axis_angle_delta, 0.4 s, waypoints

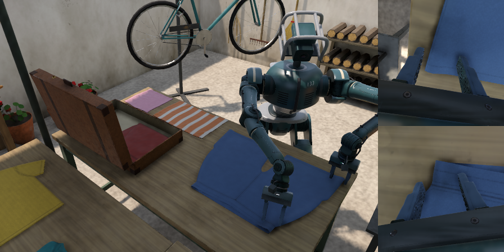R 747 -166 31, 54 -17 -82, -30 -95 0, 52. L 487 159 25, 0 0 -100, -57 -82 0, 52. Base. Camera 1556 -384 1013, -82 -10 -56, -10 99 -2

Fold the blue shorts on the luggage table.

right position: 0.0 -0.1 -0.7; rotation: 0.70 -0.71 -0.04 0.1
left position: 0.1 -0.1 -0.7; rotation: -0.07 -0.75 0.66 0.1
base: 0.0 0.0 0.0
